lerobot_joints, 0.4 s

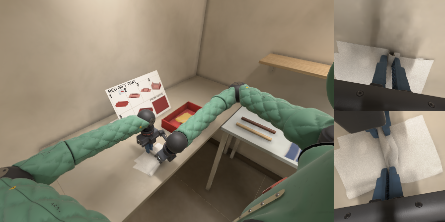R joints 79 32 -100 131 45 -85 93, 586 14 25, 45 8 -89, 18 -98 0, 3. L joints 82 33 -96 111 -97 83 88, 669 29 20, -6 -2 -100, 17 -99 1, 11. Torso joints 625. Base. Camera 150 326 701, 64 -50 -58, -60 -80 3
{"right_j1.pos": 78.8, "right_j2.pos": 31.7, "right_j3.pos": -99.9, "right_j4.pos": 130.6, "right_j5.pos": 44.8, "right_j6.pos": -85.5, "right_j7.pos": 92.9, "right_grip.pos": 3, "left_j1.pos": 81.8, "left_j2.pos": 33.4, "left_j3.pos": -95.8, "left_j4.pos": 110.9, "left_j5.pos": -97.3, "left_j6.pos": 82.5, "left_j7.pos": 87.9, "left_grip.pos": 10, "t1.pos": 625.3, "forward.pos": 0.0, "left.pos": 0.0, "turn_left.pos": 0.0}

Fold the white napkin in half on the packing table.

{"right_j1.pos": 78.3, "right_j2.pos": 31.8, "right_j3.pos": -100.2, "right_j4.pos": 130.4, "right_j5.pos": 44.3, "right_j6.pos": -85.3, "right_j7.pos": 92.9, "right_grip.pos": 5, "left_j1.pos": 81.5, "left_j2.pos": 33.4, "left_j3.pos": -96.0, "left_j4.pos": 110.8, "left_j5.pos": -97.8, "left_j6.pos": 82.3, "left_j7.pos": 87.8, "left_grip.pos": 5, "t1.pos": 625.2, "forward.pos": 0.0, "left.pos": 0.0, "turn_left.pos": 0.0}
